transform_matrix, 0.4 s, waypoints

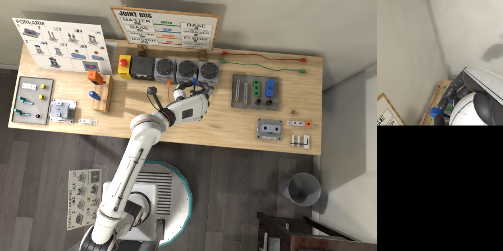R 611 -283 1267, 76 -4 -64, -4 -100 2, 1, tips 24 49 154, 26 81 157, 9 63 90, -15 60 80, -31 59 72. Base. Camera 319 -272 2205, 14 1 -99, 5 -100 0
matrix: 0.644 -0.038 0.764 0.611 -0.006 -0.999 -0.045 -0.283 0.765 0.025 -0.644 1.267; gripper: 0.001; thumb: 0.024 0.049 0.154; index: 0.026 0.081 0.157; middle: 0.009 0.063 0.090; ring: -0.015 0.060 0.080; little: -0.031 0.059 0.072
base: 0.000 0.000 0.000

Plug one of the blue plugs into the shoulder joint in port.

matrix: 0.632 -0.057 0.773 0.608 -0.017 -0.998 -0.060 -0.340 0.775 0.024 -0.632 1.246; gripper: 0.000; thumb: 0.027 0.072 0.143; index: 0.031 0.059 0.144; ring: -0.015 0.061 0.080; little: -0.031 0.059 0.073
